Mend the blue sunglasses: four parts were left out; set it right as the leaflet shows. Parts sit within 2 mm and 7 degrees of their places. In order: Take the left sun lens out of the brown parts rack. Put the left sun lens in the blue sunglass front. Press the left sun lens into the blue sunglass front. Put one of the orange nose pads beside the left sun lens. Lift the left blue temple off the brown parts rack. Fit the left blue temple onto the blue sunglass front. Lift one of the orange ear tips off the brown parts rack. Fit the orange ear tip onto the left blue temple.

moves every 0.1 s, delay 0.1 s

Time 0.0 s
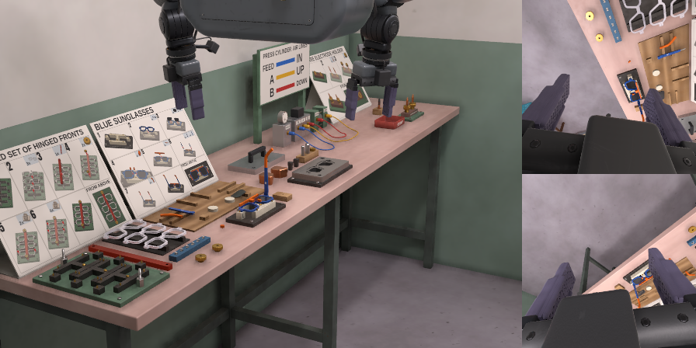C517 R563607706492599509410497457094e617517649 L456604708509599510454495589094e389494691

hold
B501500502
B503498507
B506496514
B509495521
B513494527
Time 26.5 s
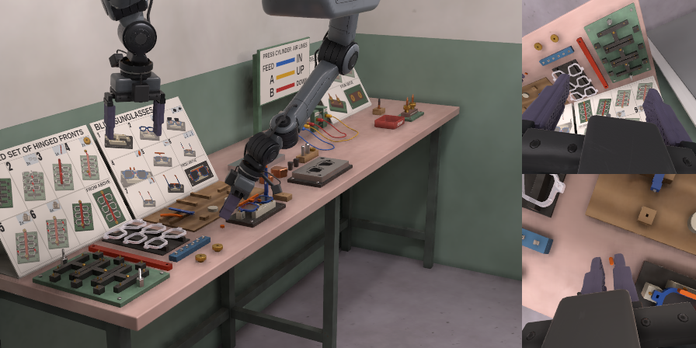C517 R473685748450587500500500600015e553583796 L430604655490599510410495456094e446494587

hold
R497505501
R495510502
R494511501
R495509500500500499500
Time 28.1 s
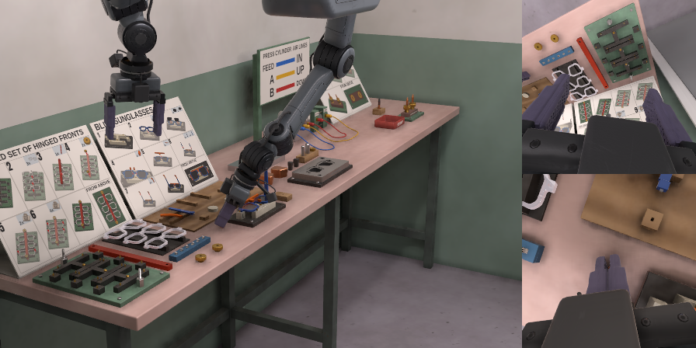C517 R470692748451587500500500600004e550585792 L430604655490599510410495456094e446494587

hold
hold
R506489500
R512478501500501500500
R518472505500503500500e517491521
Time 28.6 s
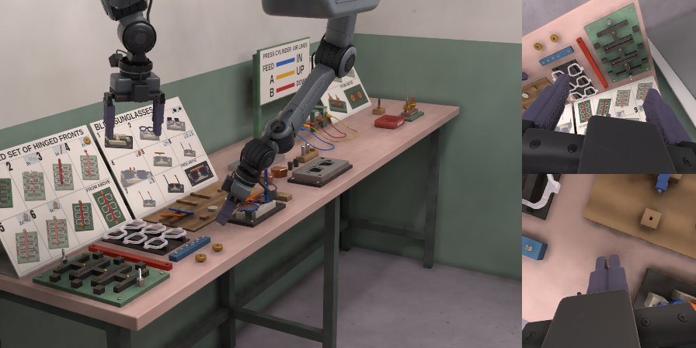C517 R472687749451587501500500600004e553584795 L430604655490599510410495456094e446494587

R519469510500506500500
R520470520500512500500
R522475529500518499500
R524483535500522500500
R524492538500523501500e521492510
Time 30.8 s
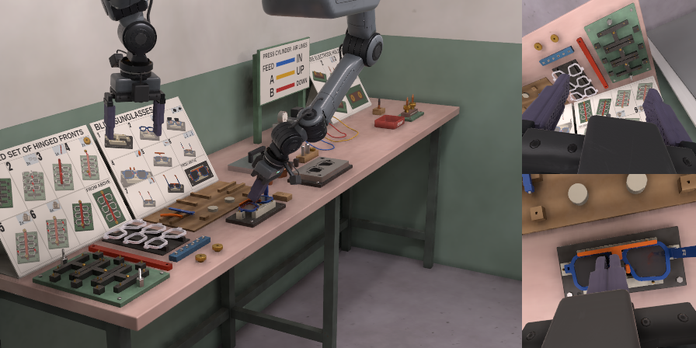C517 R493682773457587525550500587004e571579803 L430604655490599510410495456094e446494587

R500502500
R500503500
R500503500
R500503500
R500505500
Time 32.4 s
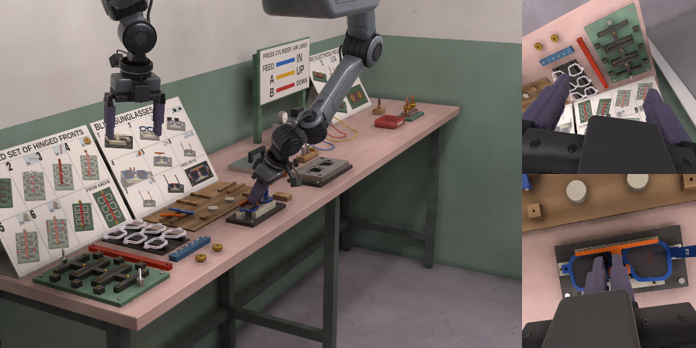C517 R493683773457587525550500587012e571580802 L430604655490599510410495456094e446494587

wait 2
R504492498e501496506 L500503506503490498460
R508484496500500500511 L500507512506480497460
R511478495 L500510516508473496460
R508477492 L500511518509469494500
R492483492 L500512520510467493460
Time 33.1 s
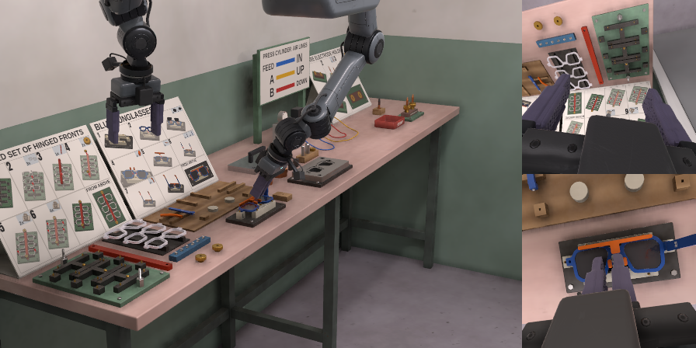C517 R496677772457587524549500587012e573577805 L430607659491598515424503435085e445498587

R472492493 L500512521510465493460
R457499494 L499512521510464492465
R452504495500501500500e471512485 L500512521511465490500
R450506495e468512483 L500512521511466489500
R449506495e467511480 L499512521510466488500
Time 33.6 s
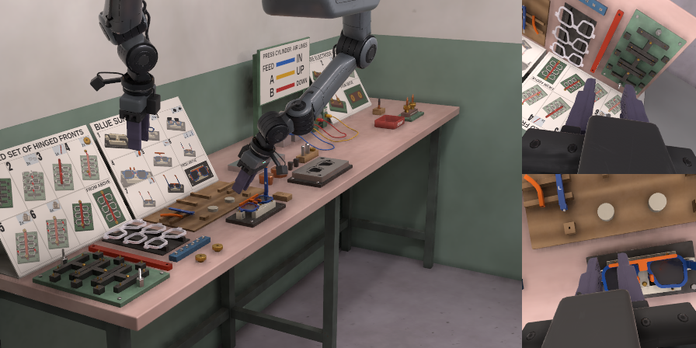C517 R478674768457587525550500587023e561582799 L430614672492595529489528405022e444510587

R453505495e468509479 L500512521510466487500
R457505496e470507480 L501512521510466487500
R463508498e472505481 L501511520509468486500
R470511500e475504483 L500510518508472487500
R480513502 L499508515507477489500
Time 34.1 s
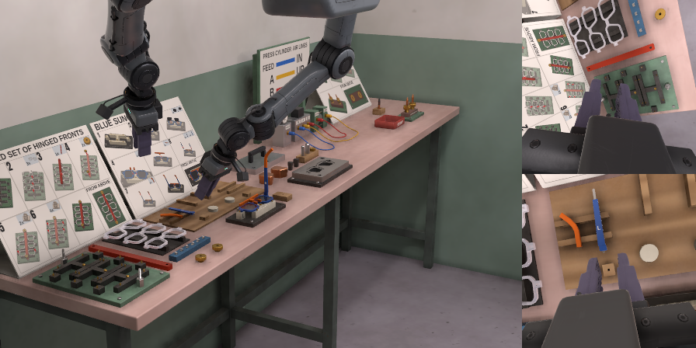C517 R454678766457587525550500586023e545586788 L430621683493591542553539425022e443521589

R489514503 L500507512506481491500
R495510503 L501504506503489495500
R497505501
hold
R500501500
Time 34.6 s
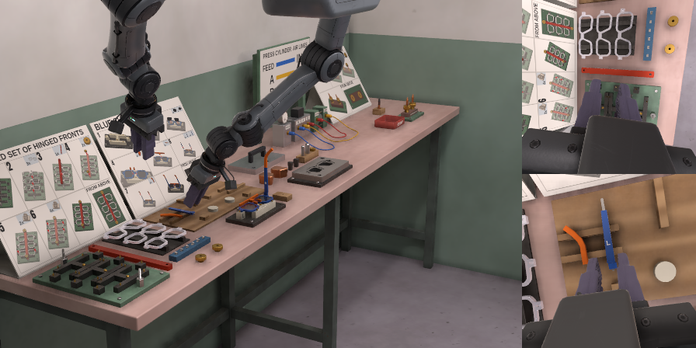C517 R449683767457587525550500586023e541586785 L430623687493588546573536442022e444524590

R500501501 L500500501
hold
hold
hold
R498505501
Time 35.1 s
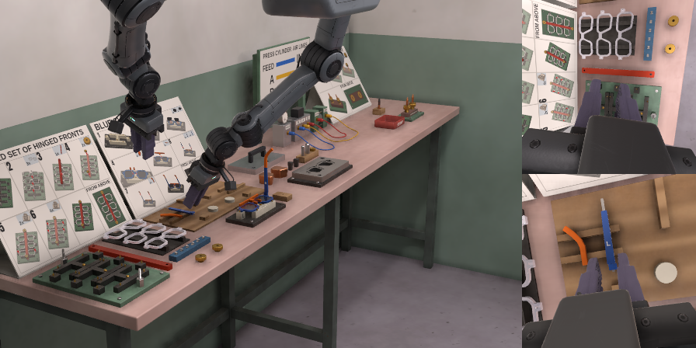C517 R449683767457587525550500587023e541586785 L430623687493588546573536442022e444524590

R496509503
R494510504
R495510504
R497508502
R498506501
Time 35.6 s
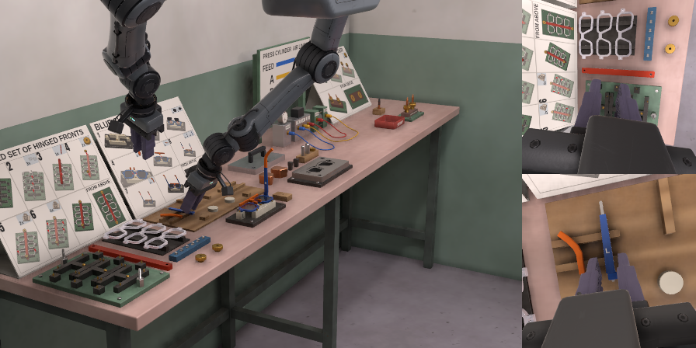C517 R446688769457587525550500586023e537586781 L430623687493588546573536442022e444524590

R498503501
hold
R500500500
R500501500500500500485
hold
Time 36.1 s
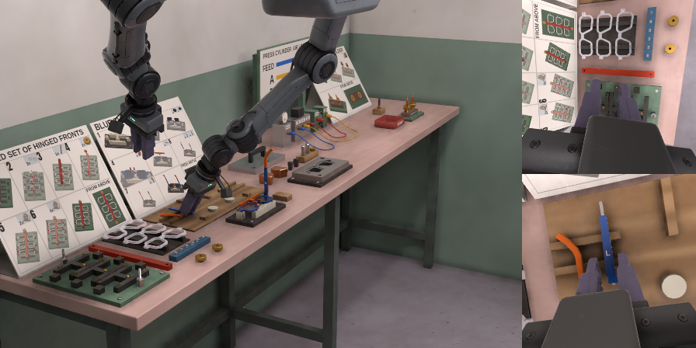C517 R446689769457587525550500587023e536586781 L430623687493588546573536442022e444524590

hold
hold
hold
hold
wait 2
R503485499 L505504511501494493500
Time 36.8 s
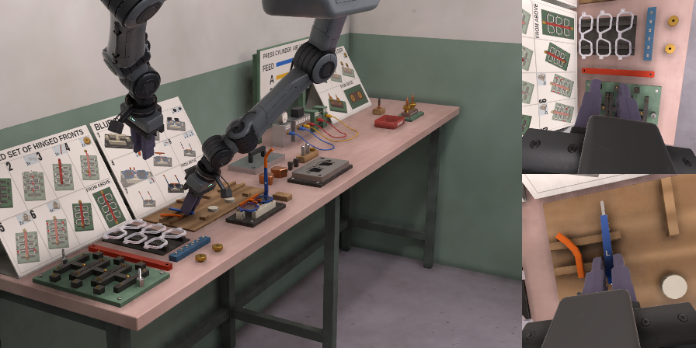C517 R446689769457587525550500587012e536586781 L430623687493588546573536442022e444524590

R506471497500500501500 L511508524501488485500
R512467496499496506500e526497528 L516512535500485480500
R516469491498491512500e531494533 L517514538499482477500
R521477488497488516500 L519514542498480474500
R523485486497485520500 L521514543497480473500
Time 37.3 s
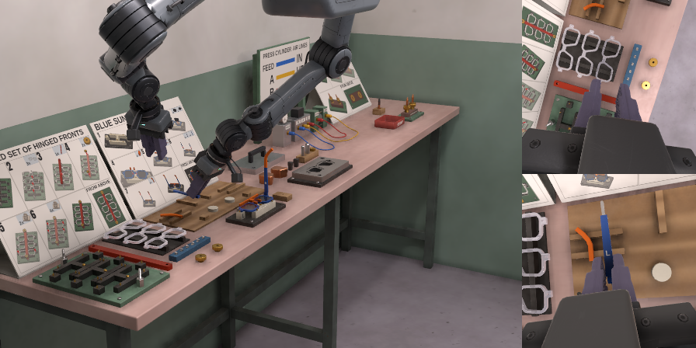C517 R453674765442580517540510591012e551584795 L439630705513587547595503468022e442547602

R524488486497484522500 L520514543495480473500
R525488486496484522500 L520515543493480473500
R525488485496483522500 L520514544491481474500
R525487485496483522500 L520514543490482474500
R525487486496485521500e513497504 L520514543489482474500
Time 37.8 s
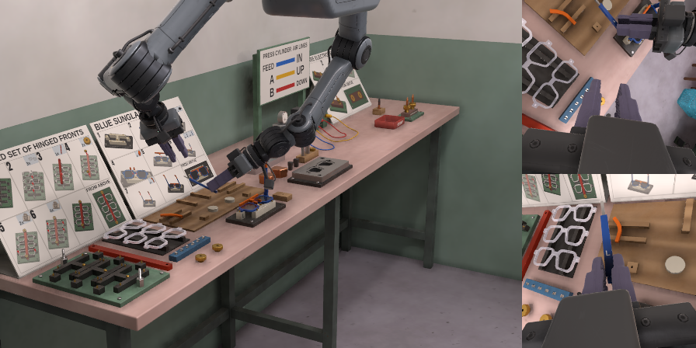C517 R465668758416554493507524597012e563581801 L449637727537581545591458502022e441564623

R524489487497487519490 L519514541488483475500
R518491490498489515500 L519516536489486480500
R514494493498492511500 L518518530492490486500
R508496496499495507500 L515516520496495492500
R504498497 L511513512499498497500
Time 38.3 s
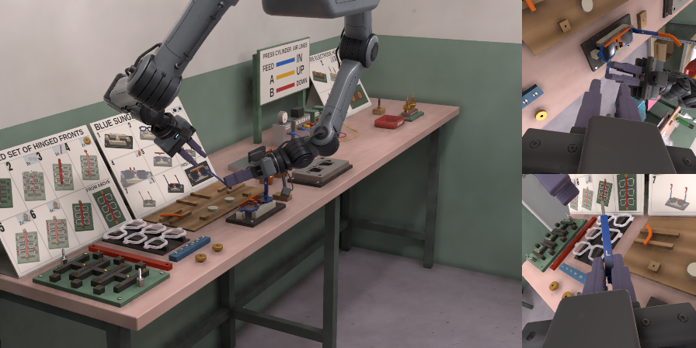C517 R475663753408527473480527594012e569580802 L460646747555572543564431533022e444576652

R501499498500499501500 L506509506
R500500499499499501500 L504505502
L502502501
R500500500
hold
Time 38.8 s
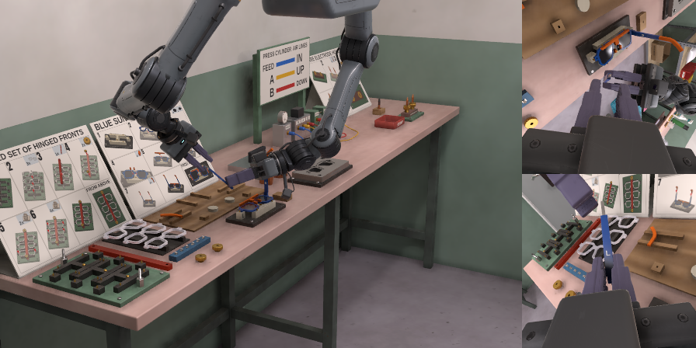C517 R475663752408526471478527594012e568580801 L462649749555571543564431534022e446577653

hold
hold
L504507504499500500500
L509513508
L512514510
L510513508
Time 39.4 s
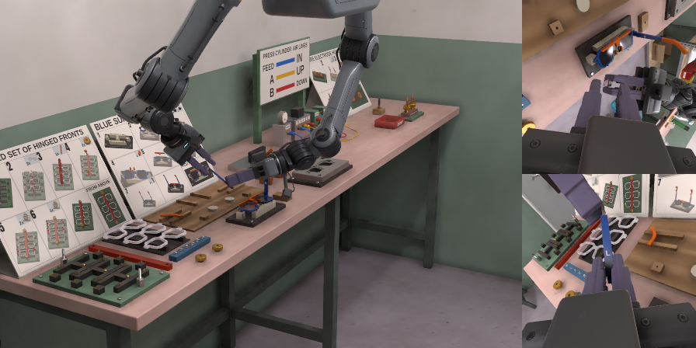C517 R476663752408526471479527594012e569580801 L464653752555572542564431534022e447577656

L508511506
L506508505
L503505503
hold
hold
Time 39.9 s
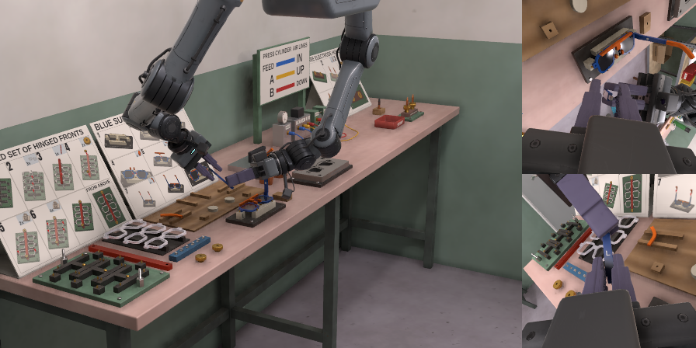C517 R476663752408526471479527594012e569580801 L468657754555572542564431534022e449579660

L500500500500500500478
hold
hold
hold
hold
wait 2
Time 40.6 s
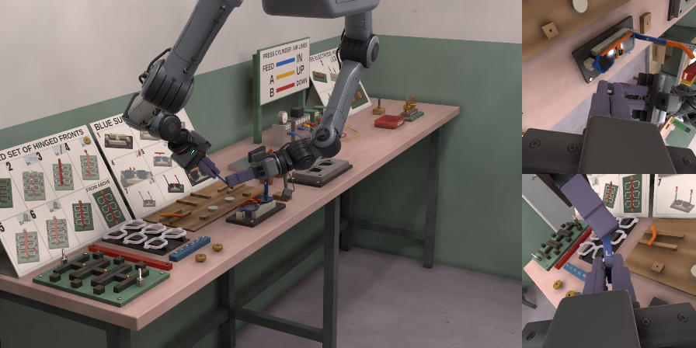C517 R476662752408526471479527594012e569580801 L468657754555572542564431534005e449579660

hold
R500500500500500500510
hold
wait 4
R504499501
R510497503
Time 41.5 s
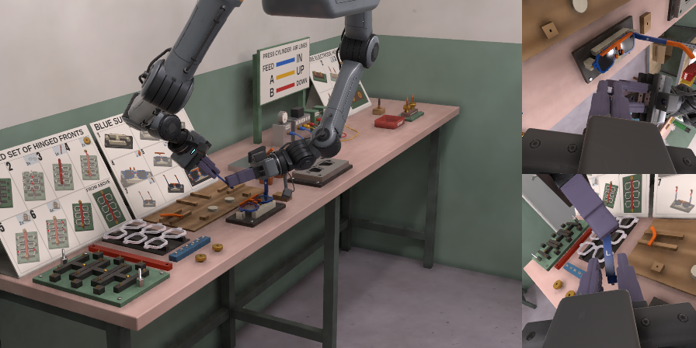C517 R476662752408526471479527594022e569580801 L468657754555572542564431534005e449579660

R517495506
R522493508
R520488511501500499500 L502501501499498503500
R514481515501501498500 L505502503497494508500
R507474520500502497500e510477527 L509503506496490513500
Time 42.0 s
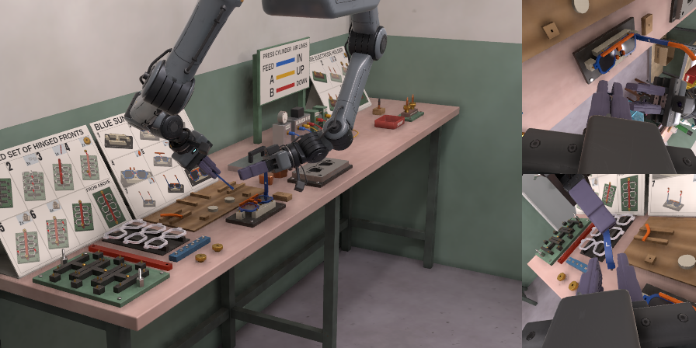C517 R485656758408528472480527594022e577574809 L469658755549576543566435538005e451580658

R502469523500502496500e508473530 L511503507496487516500
R497468528500502496500 L511503507495485518500
R496470533501503495500 L512503507495484519500
R496477537501504494500 L513503507495484519500
R497486538500504494500 L513502506495484519500e511505503
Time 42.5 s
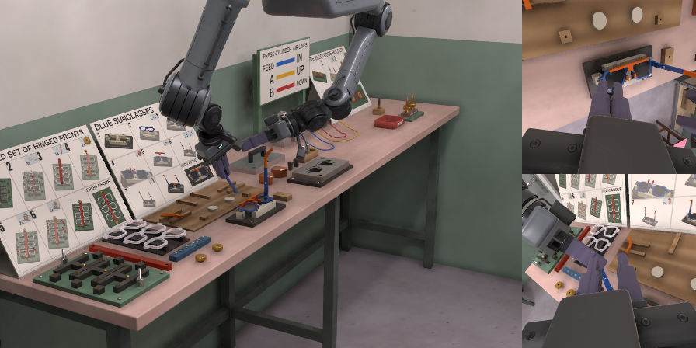C517 R485641774410537478488527595022e582558824 L475659759510590543569463562005e462585651

R496496535500503494500 L512502506495485520500e502502515
R496505532501503495500 L512502505494485520500e495498529
R497510528501503496500 L513503504494485519500
R499512524501503496500 L511505503495486518500
R499509517500502497500 L508508503496489514500
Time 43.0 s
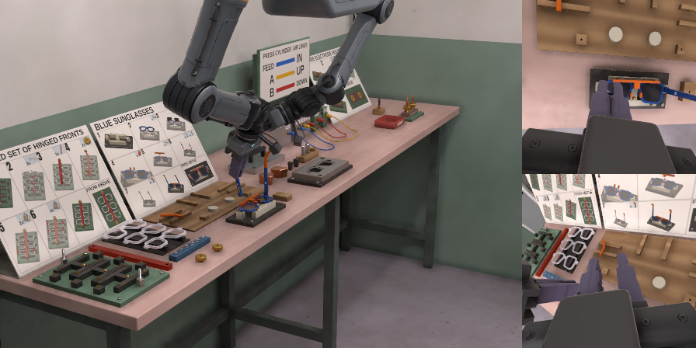C517 R483643791412545484496527596022e582552829 L482661761467590530556493582005e461584668

L504511502498493509500
R499501501 L502512501499497505500
L501509500499498502500
hold
L500501500
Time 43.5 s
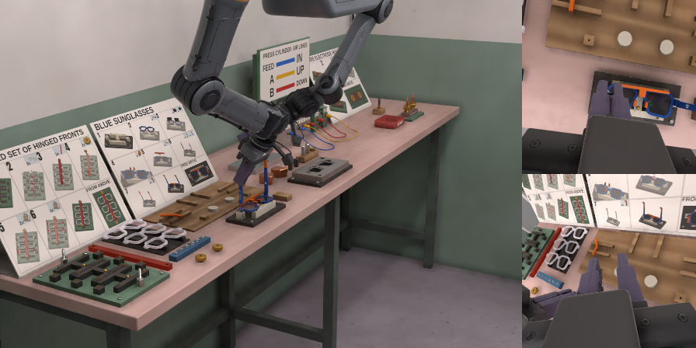C517 R483644793413546484497528596022e582552829 L483666762457587525550500587005e464583677

L500501500
hold
hold
hold
L501503499500500501500
L501507499
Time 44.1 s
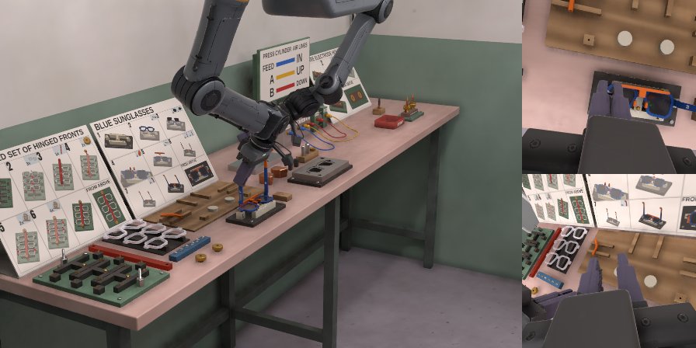C517 R483644793413546484497528596022e582552829 L483666762457587525550500586005e464583677

L501507499500500501500
L500505499
L500504500
L500503500
L500502500
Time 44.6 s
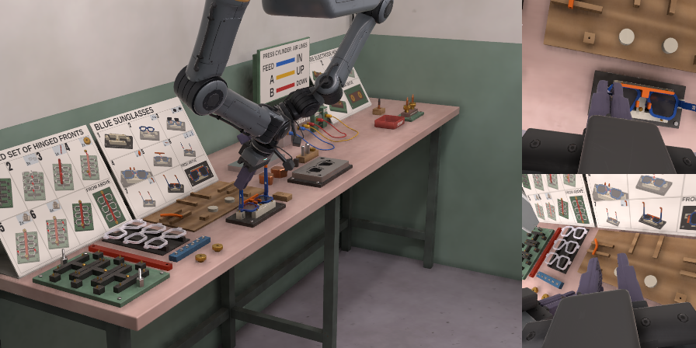C517 R483644793413546484497528596022e582552829 L483669761456586525550500586005e466584678

L500502500
L500503500
L500504500
L500506499
L500507499
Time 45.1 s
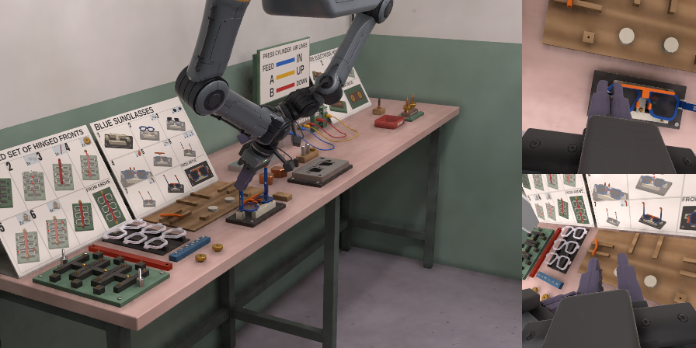C517 R483644793413546484497528596022e582552829 L484670762456586525550500587005e466584678

hold
hold
L499505498
L499503498500500500516
L499503498
